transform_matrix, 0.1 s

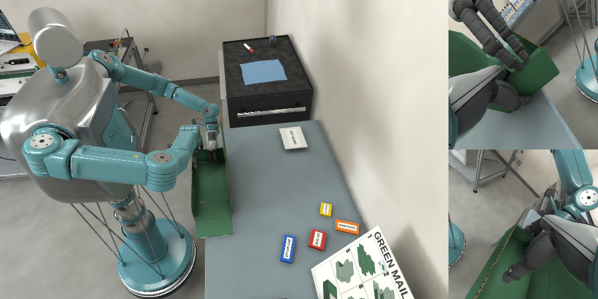R 367 76 97, 0 -12 -99, 6 99 -12, 96, tips 15 -12 123, 21 103 125, 4 111 124. L 426 145 15, 0 -3 -100, -4 100 -3, 4, tips 16 -44 122, 21 -63 123, 4 -64 124. Base. Camera 542 -791 988, -5 71 -70, 100 -3 -9
right matrix: -0.998 0.063 0.002 0.367 0.062 0.990 -0.124 0.076 -0.009 -0.124 -0.992 0.097; gripper: 0.096; thumb: 0.015 -0.012 0.123; index: 0.021 0.103 0.125; middle: 0.004 0.111 0.124
left matrix: -0.999 -0.045 0.003 0.426 -0.045 0.999 -0.025 0.145 -0.001 -0.025 -1.000 0.015; gripper: 0.004; thumb: 0.016 -0.044 0.122; index: 0.021 -0.063 0.123; middle: 0.004 -0.064 0.124
base: 0.000 0.000 0.000

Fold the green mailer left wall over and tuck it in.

right matrix: -0.998 0.066 -0.011 0.368 0.067 0.983 -0.170 0.073 -0.001 -0.170 -0.985 0.086; thumb: 0.015 -0.013 0.123; index: 0.022 0.109 0.123; middle: 0.004 0.105 0.127
left matrix: -0.999 -0.046 -0.002 0.425 -0.046 0.999 0.002 0.152 0.002 0.002 -1.000 0.000; gripper: 0.000; thumb: 0.017 -0.058 0.116; index: 0.020 -0.055 0.122; middle: 0.005 -0.059 0.123
